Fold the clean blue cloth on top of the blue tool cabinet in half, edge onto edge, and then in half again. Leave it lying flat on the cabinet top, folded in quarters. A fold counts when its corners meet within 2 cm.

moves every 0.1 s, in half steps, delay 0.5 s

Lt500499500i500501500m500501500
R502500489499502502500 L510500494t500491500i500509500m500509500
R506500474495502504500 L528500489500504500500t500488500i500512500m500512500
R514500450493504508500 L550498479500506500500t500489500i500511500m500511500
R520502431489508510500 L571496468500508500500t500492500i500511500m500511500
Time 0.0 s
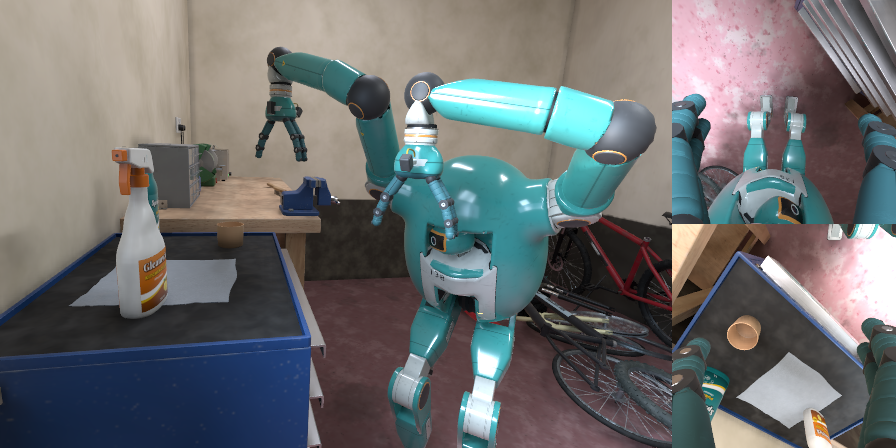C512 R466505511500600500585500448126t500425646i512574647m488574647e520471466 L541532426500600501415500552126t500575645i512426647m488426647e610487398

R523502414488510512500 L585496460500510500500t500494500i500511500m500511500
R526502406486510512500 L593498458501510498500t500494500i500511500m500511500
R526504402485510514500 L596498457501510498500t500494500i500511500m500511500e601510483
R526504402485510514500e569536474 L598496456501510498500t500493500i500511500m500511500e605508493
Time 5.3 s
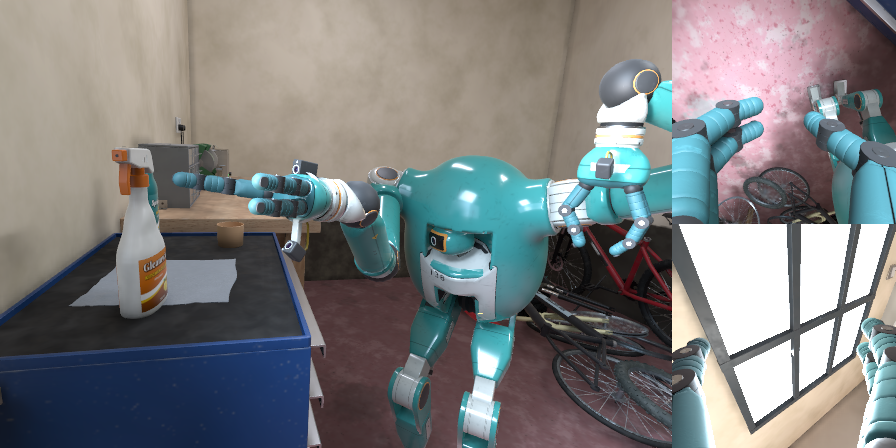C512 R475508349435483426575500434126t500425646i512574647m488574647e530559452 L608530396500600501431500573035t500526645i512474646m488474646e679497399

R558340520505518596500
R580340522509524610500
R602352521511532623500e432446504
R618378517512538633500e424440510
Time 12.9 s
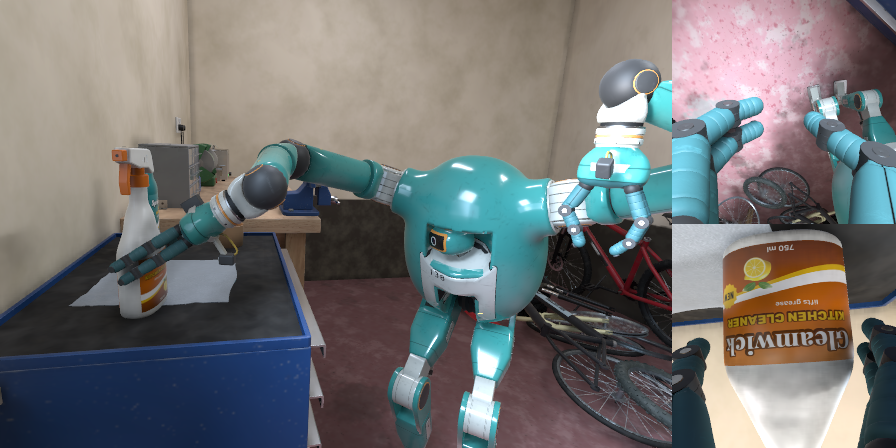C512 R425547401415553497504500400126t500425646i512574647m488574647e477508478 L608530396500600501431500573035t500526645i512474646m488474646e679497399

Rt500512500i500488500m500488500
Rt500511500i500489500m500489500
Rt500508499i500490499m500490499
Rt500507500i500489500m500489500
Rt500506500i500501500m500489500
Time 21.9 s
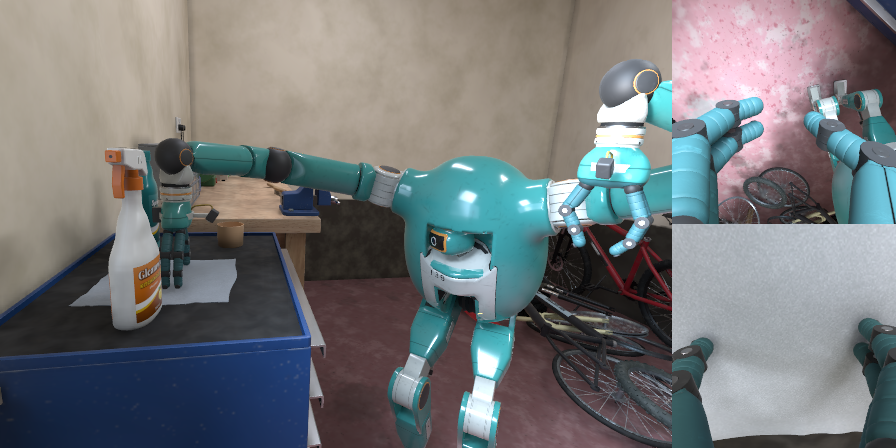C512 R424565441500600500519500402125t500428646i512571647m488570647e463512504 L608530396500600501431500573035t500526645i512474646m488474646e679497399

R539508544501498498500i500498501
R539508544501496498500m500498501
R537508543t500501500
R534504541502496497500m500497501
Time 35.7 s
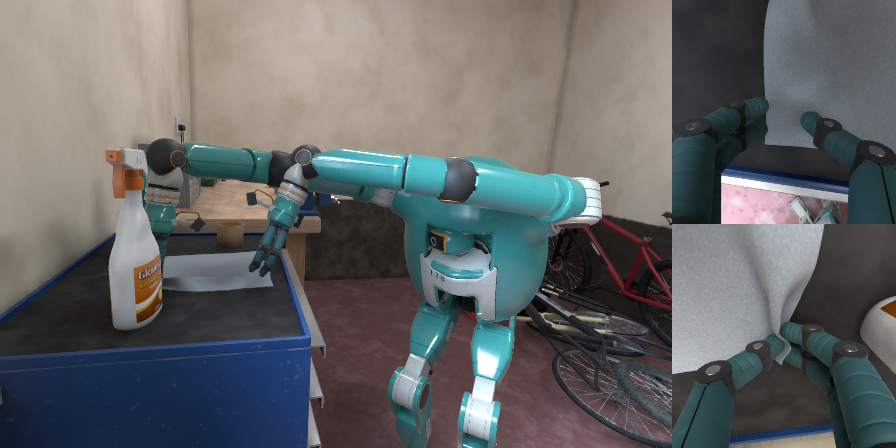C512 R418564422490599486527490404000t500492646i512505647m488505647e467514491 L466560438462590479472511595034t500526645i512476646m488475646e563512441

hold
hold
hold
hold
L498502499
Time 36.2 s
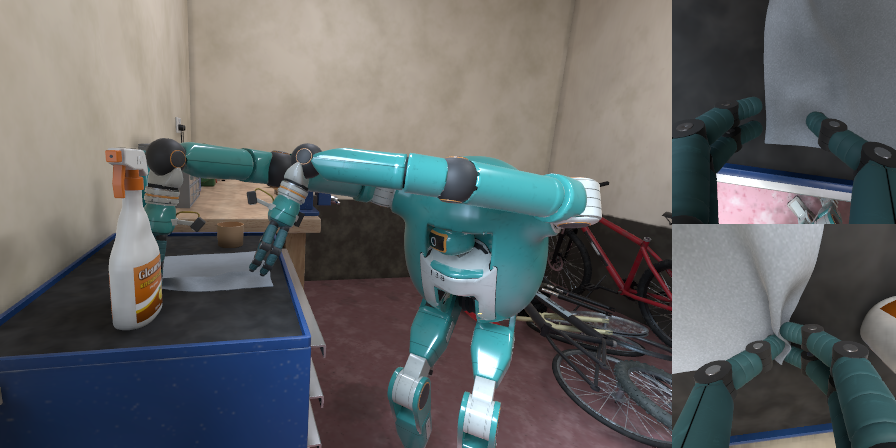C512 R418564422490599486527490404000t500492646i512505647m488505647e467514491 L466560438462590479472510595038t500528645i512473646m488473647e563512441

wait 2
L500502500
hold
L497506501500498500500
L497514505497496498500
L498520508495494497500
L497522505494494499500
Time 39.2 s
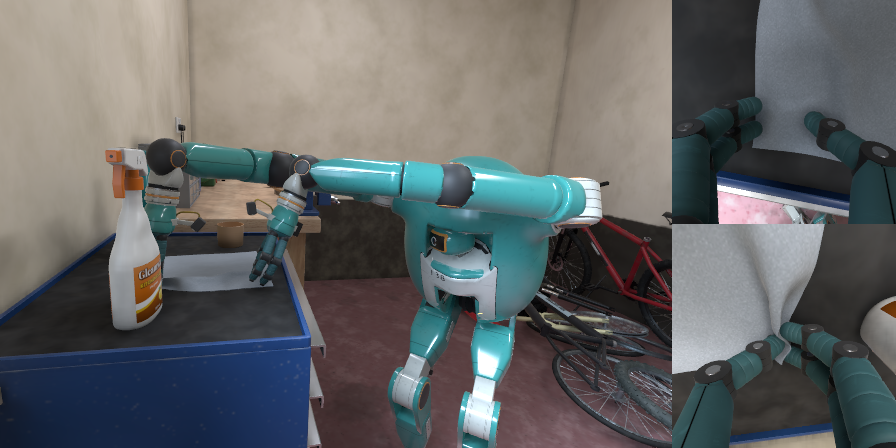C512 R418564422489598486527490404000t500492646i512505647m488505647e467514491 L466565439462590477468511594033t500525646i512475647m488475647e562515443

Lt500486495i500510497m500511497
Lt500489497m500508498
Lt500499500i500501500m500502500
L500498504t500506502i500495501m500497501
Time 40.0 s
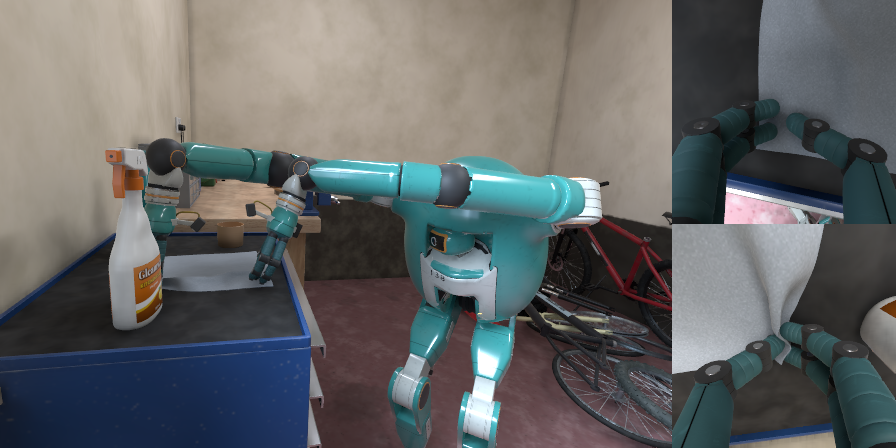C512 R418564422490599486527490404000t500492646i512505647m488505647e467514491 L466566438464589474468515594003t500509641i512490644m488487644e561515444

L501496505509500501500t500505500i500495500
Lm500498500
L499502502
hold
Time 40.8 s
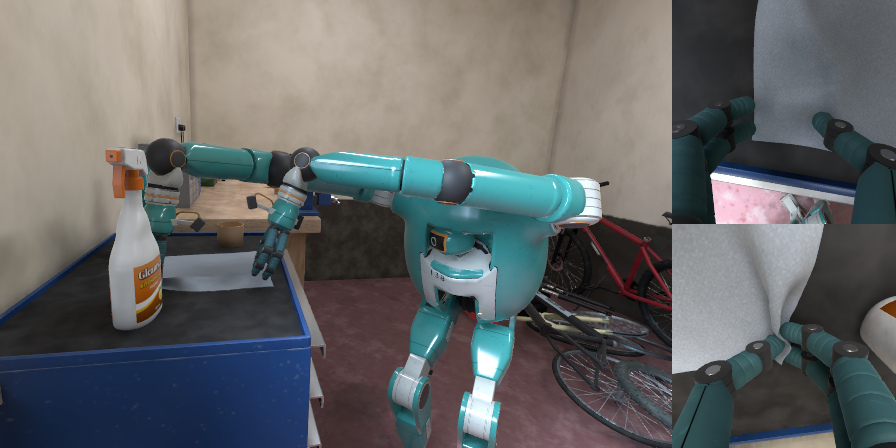C512 R418564422490599486527490404000t500492646i512505647m488505647e467514491 L467562441464591480469509595050t500534645i512467647m488467646e562513443

L500520500
hold
L498512499
hold
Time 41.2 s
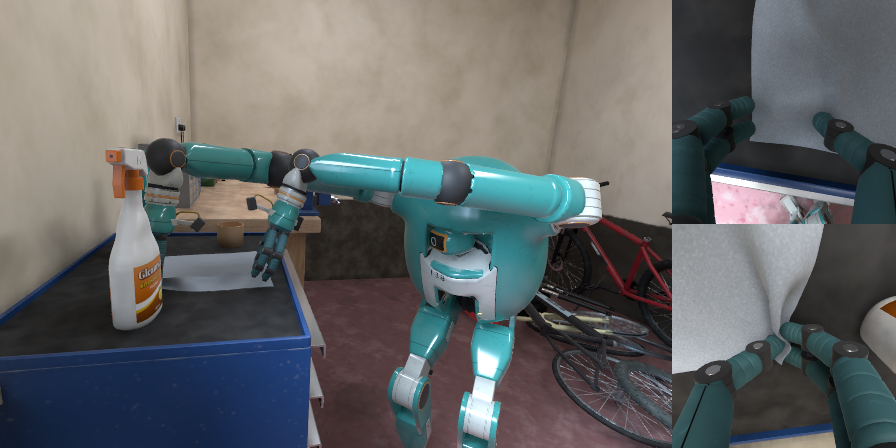C512 R418564422490599486527490404000t500492646i512505647m488505647e467514491 L466564441464591480469509595050t500534645i512467647m488467646e562514444

hold
L499512497497498498500t500497501i500504500m500504500
L499512497495498497500t500489501i500512500m500512500
L499512497493500496500t500495501i500504500m500504500
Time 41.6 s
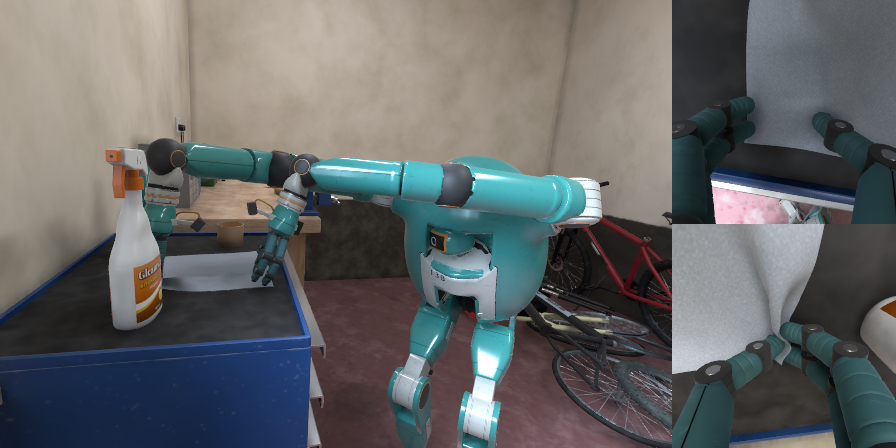C512 R418564422489599486527490404000t500492646i512505647m488505647e467514491 L466565441463591480469508595049t500533645i512467647m488467646e562515443

L500512496493500496500t500493499i500504499m500504499
Lt500484495i500510497m500510497
Lt500476492i500517495m500516495
Lt500479493i500515496m500515496
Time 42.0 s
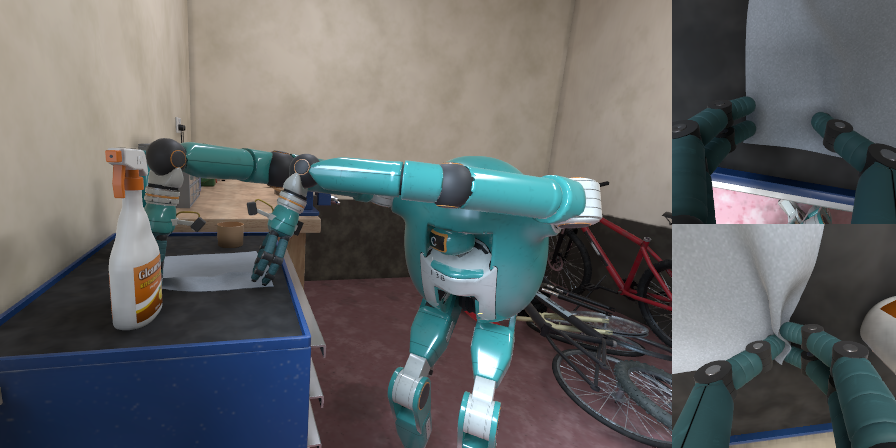C512 R418564422489598486527490404000t500492646i512505647m488505647e467514491 L466565442463591480468508594043t500531645i512471647m488471646e562515444

Lt500488496i500511497m500512497
Lt500514506i500491504m500493504
Lm500488506
Lm500485507
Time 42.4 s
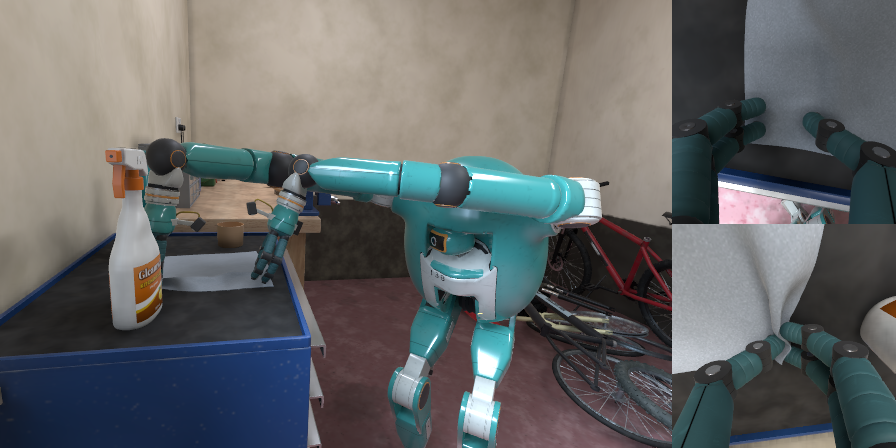C512 R418564422490599486527490404000t500492646i512505647m488505647e467514491 L467566441464591478468511594016t500515642i512483644m488481644e561515445

L498502499t500512503i500492501m500482505
L499492497t500517502i500490500m500476503
L498482499t500516501i500491500m500478501
L495480504m500494499
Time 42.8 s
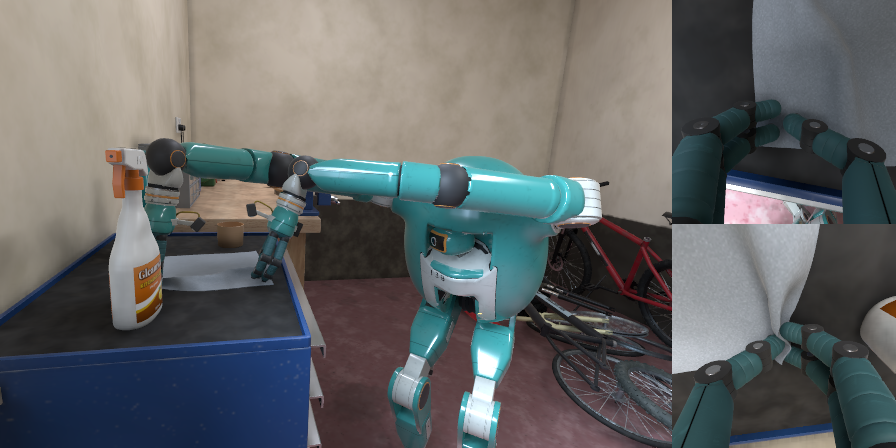C512 R418564422490599486527490404000t500492646i512505647m488505647e467514491 L467566441465591477468512594017t500517643i512482646m488485644e561515445

L495484509502500501500t500501500m500504499
Lt500496500m500508499
hold
hold
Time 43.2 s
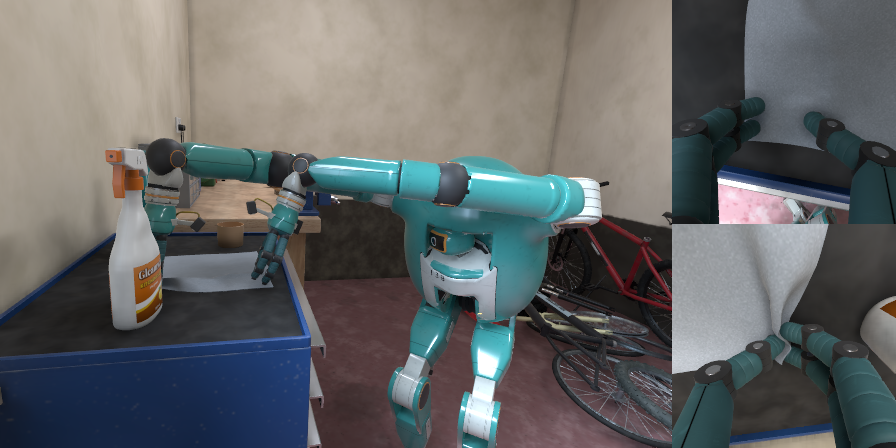C512 R418564422490599486527490404000t500492646i512505647m488505647e467514491 L467564441465591477468512594047t500532646i512473646m488464648e561514446

hold
hold
L501506494501500503500
L503514488
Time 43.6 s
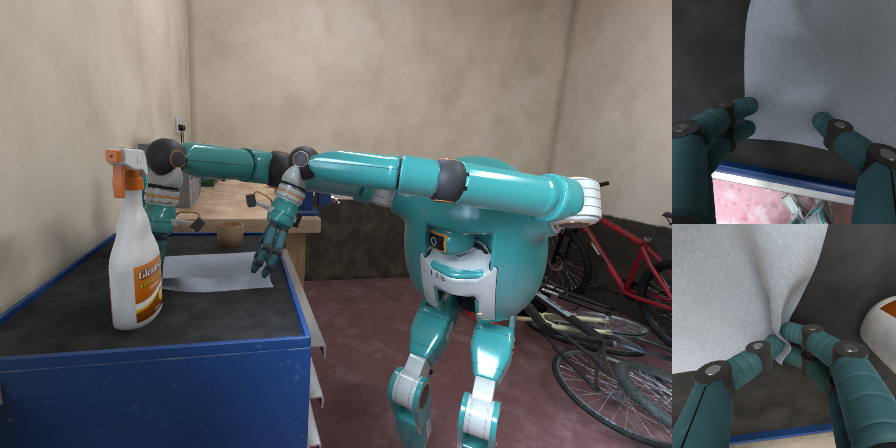C512 R418564422490599486527490404000t500492646i512505647m488505647e467514491 L466562442465591478468511594046t500532646i512470646m488469647e561513448

L503518488501500503500
L501520494
L500518496502500501500
L499516497
hold
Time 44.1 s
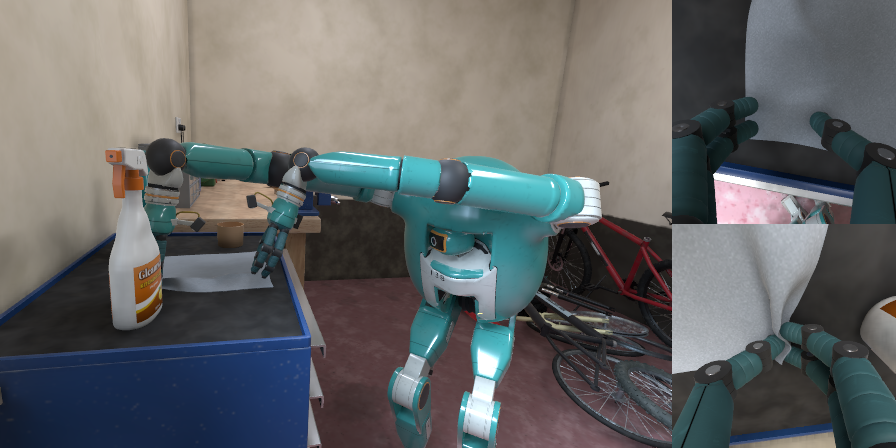C512 R418564422490599486527490404000t500492646i512505647m488505647e467514491 L466563441463590478468510594045t500531646i512470646m488470647e562513444

hold
L498512499497500498500t500497501i500504500m500505500
L497512501493500496500t500496501i500505500
L497512501m500505499
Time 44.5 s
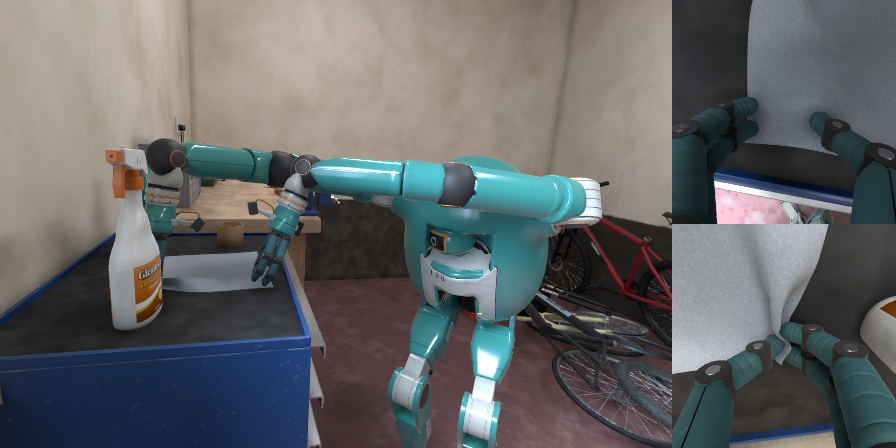C512 R418564422489598486527490404000t500492646i512505647m488505647e467514491 L467565440462590479468508594044t500531645i512470646m488470647e563514441

L498514499495500497500t500496500i500505500m500505500
L498514499495500497500t500496500i500504500m500505500
L498514499t500496500i500504500m500504500
L498512499493498496500t500496500i500504500m500505500
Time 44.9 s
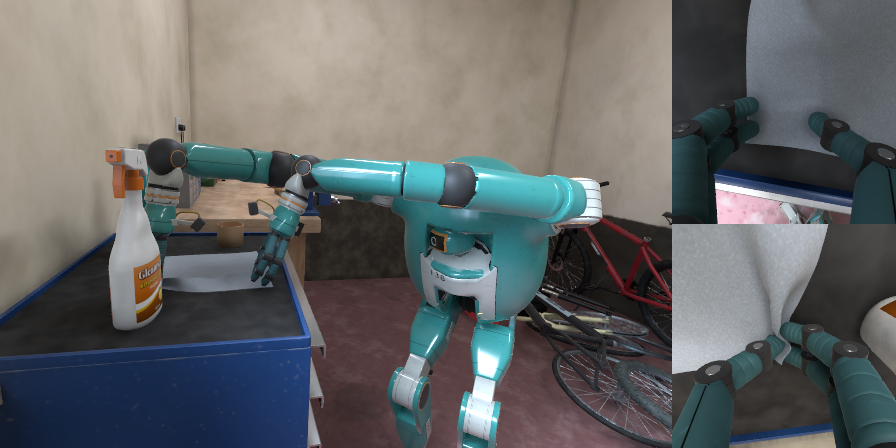C512 R418564422489598486527490404000t500492646i512505647m488505647e467514491 L466565441462590478468509594039t500529645i512473646m488473647e562514442

L498512499493498496500i500504500m500505500
L498514499493500496500t500496500i500504500m500505500
L499512497493500496500t500497501i500504500m500505500
L499512497491500495500t500497501i500504500m500505500
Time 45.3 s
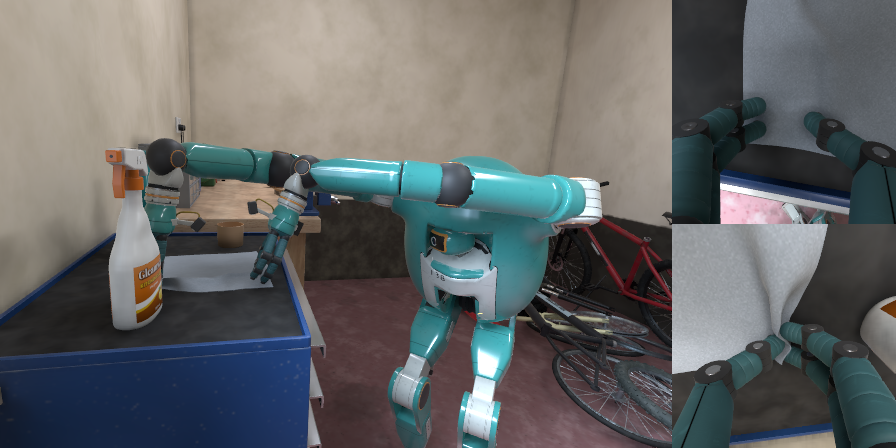C512 R418564422489598486527490404000t500492646i512505647m488505647e467514491 L466565442462590477469511594030t500525645i512478646m488478647e562515444

L498512499489498496500t500497501i500504500m500505500
L500512500489498496500t500497501i500504500m500505500
L500512500491500495500t500497501i500504500m500505500
L499512497493500496500t500497501i500504500m500505500
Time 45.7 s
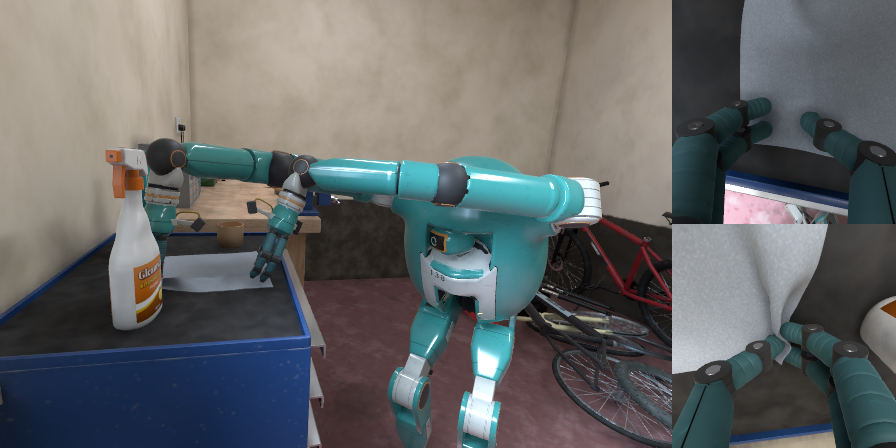C512 R418564422489598486527490404000t500492646i512505647m488505647e467514491 L466565443464589473469515594021t500522645i512483646m488485647e561515447

L498512499t500496500i500505500m500505500
L499512497t500496501i500505500m500505500
L500510500t500497501i500505500m500505500
Lt500496500i500505500m500505500
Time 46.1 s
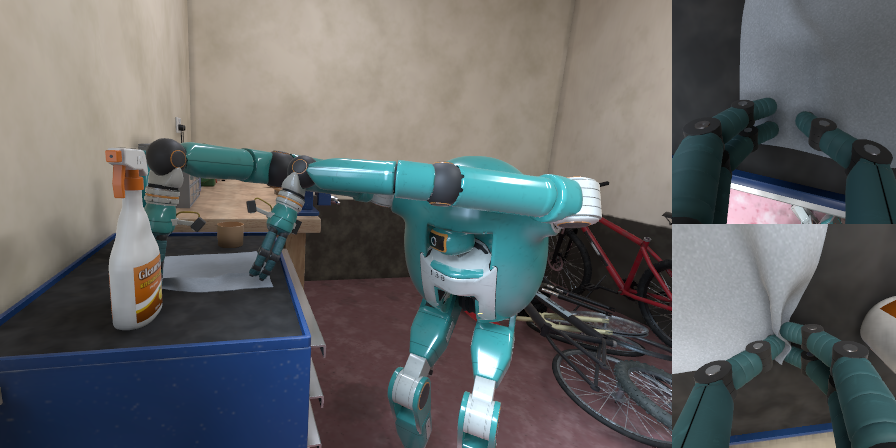C512 R418564422489598486527490404000t500492646i512505647m488505647e467514491 L465565443465588469469520593013t500518645i512487646m488490647e560515452

L498510503t500495500i500505500m500505500
L498508503t500495500i500505500m500505500
Lt500496500i500505500
Lt500495500
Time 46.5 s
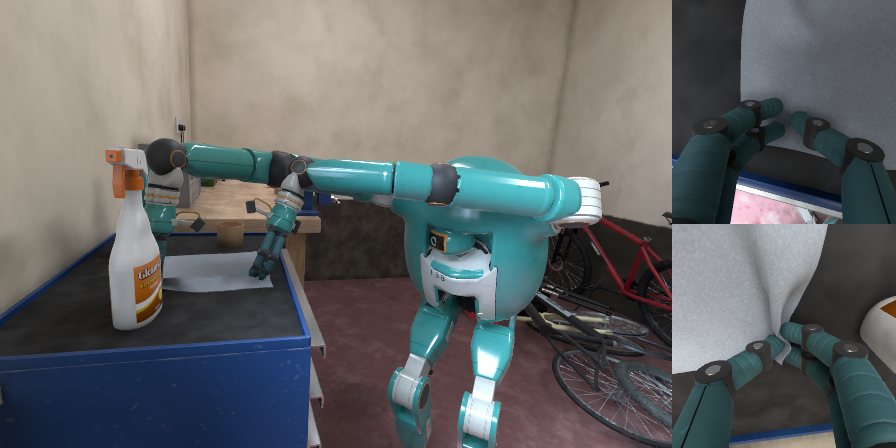C512 R418564422489599486527490404000t500492646i512505647m488505647e467514491 L465565443466588467469523592002t500513645i512492647m488494647e560516454

Lt500495500
Lt500494500
Lt500496498i500505498m500506498
Lt500493496i500507496m500509496
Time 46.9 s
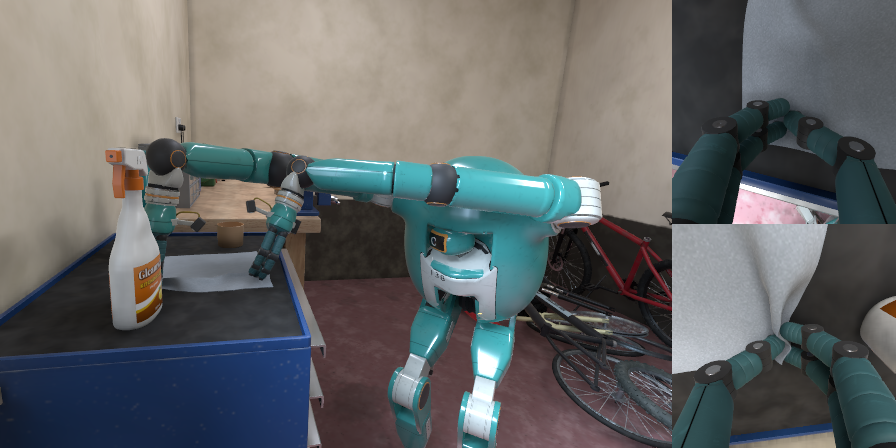C512 R418564422489599486527490404000t500492646i512505647m488505647e467514491 L466565443466588466469523592000t500508646i512498647m488496648e559516455

Lt500490494i500510495m500511495
Li500509496
L497506505t500492496i500508496m500510496
L497494505t500501498i500499498m500501498
L499484502504500500500t500514500i500489500m500485500
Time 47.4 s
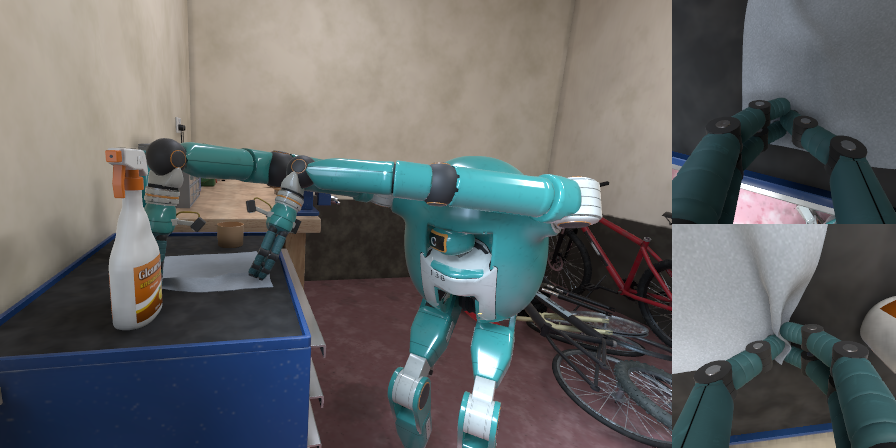C512 R418564422489599486527490404000t500492646i512505647m488505647e467514491 L466565443466588466469523592000t500504645i512498647m488496648e559516455

L502482489508500502500t500518500i500476500m500477500
L505488480514500504500t500521501m500482500
L507496476518500506500i500484500m500486500
L507500476518500506500i500492500
L507502481514500504500t500503500
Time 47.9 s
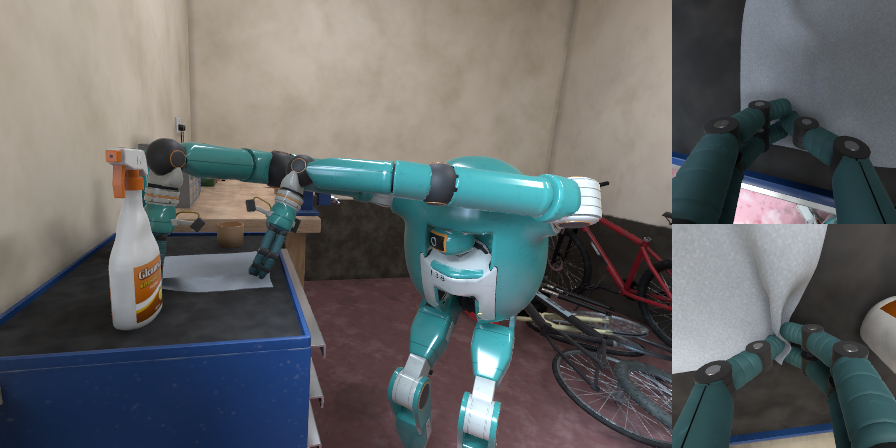C512 R418564422490599486527490404000t500492646i512505647m488505647e467514491 L465563443466588468469521593003t500511645i512493646m488490647e559515455

L503500488510500503500
L501502494
hold
hold
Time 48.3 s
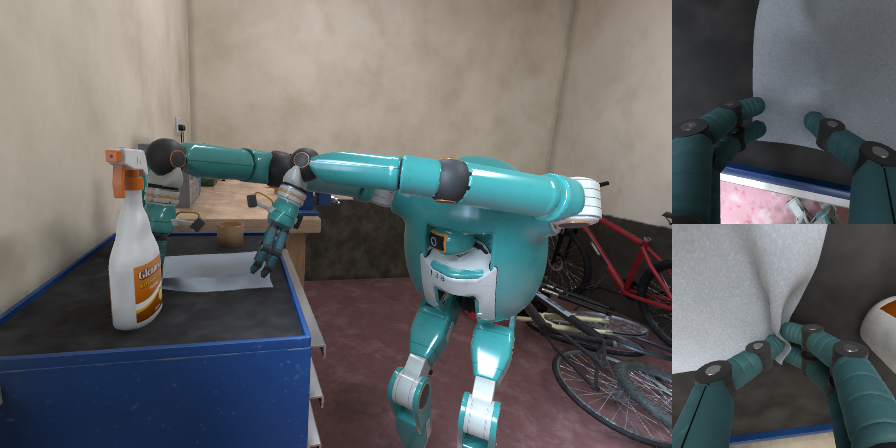C512 R418564422490599486527490404000t500492646i512505647m488505647e467514491 L467562439463590477468511594037t500528645i512474647m488474647e562513442

L497502501
L495510504
L494520506
L495526504
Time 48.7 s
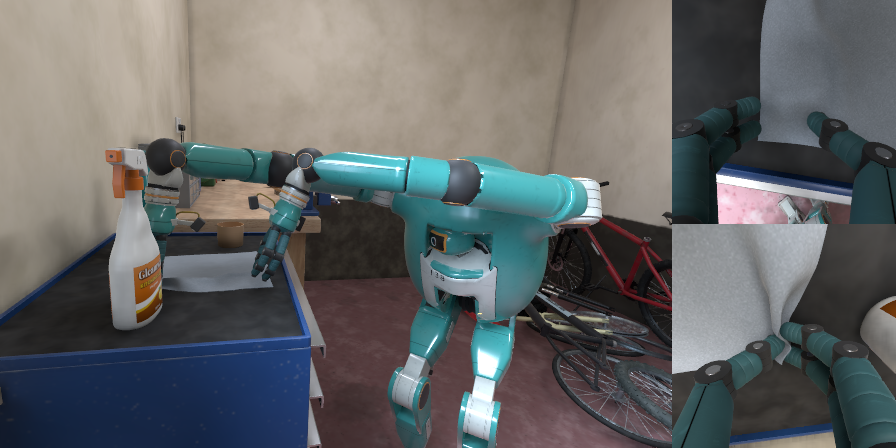C512 R418564422490599486527490404000t500492646i512505647m488505647e467514491 L467562438461590481468506595040t500529645i512472647m488472647e564513438

L497524501
L498516499
hold
hold
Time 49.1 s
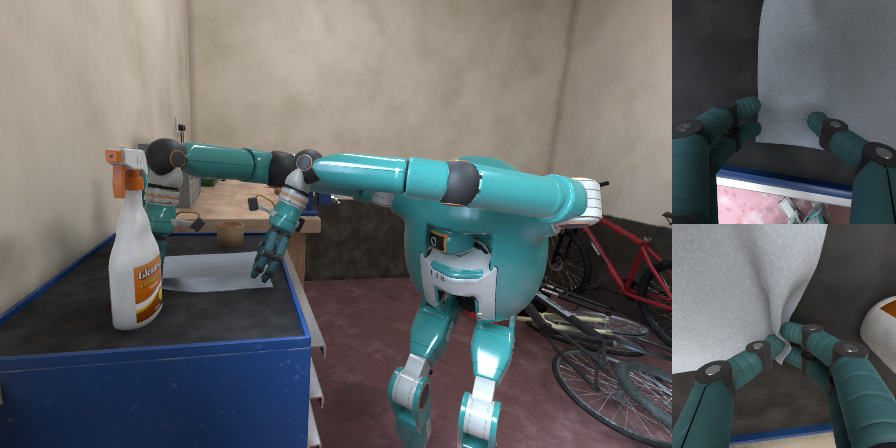C512 R418564422490599486527490404000t500492646i512505647m488505647e467514491 L467564439461590481468506595040t500529645i512472647m488472647e563514439

L499514502501500498500
L499514502499500497500
Lm500499501
hold
Lt500501501
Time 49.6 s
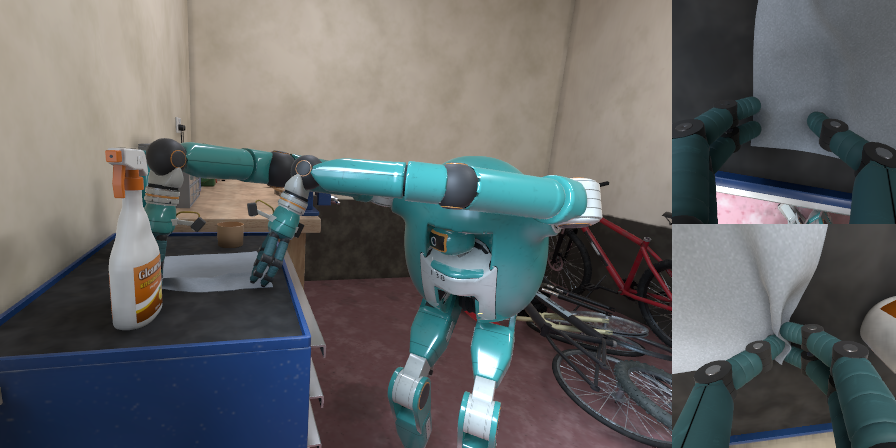C512 R418564422489598486527490404000t500492646i512505647m488505647e467514491 L466565439461590480468507594040t500529645i512472647m488472646e563515439

hold
Lt500497501i500505500m500504501
L498514499498500499500t500496500m500505500
L498514499497500498500t500495500i500505500
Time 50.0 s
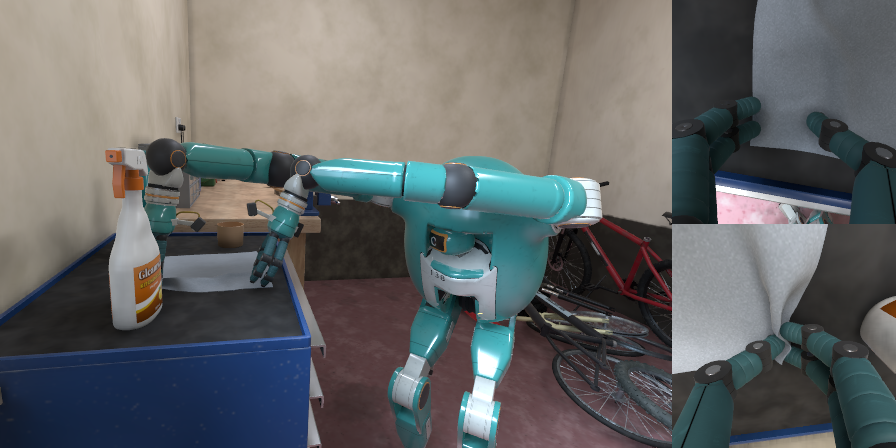C512 R418564422489598486527490404000t500492646i512505647m488505647e467514491 L466565439462590480468507594039t500528645i512472647m488472646e563515440

Lt500494500i500505500m500506500
L498514499498500496500i500505500
Lt500495500i500505500m500505500
L500514500495500497500t500495500i500505500m500506500
L500514500493500496500t500495500i500505500
L499514502493500496500t500495500i500505500m500506500
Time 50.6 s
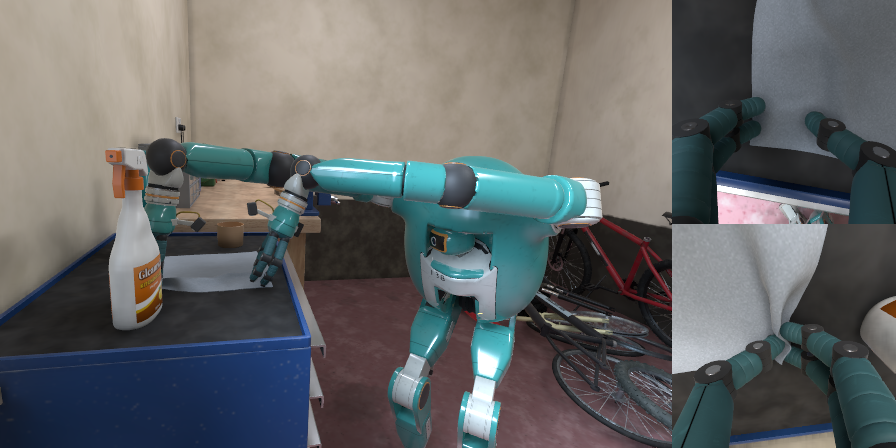C512 R418564422489598486527490404000t500492646i512505647m488505647e467514491 L466565439462590479468508594034t500526645i512477647m488474647e563515441

L500514500490500497500t500495500i500506500m500506500
L501514498487500495500t500495500i500506500m500506500
L499514497486500492500i500506499m500506499
L499514497488500493500t500496501i500506500m500506500
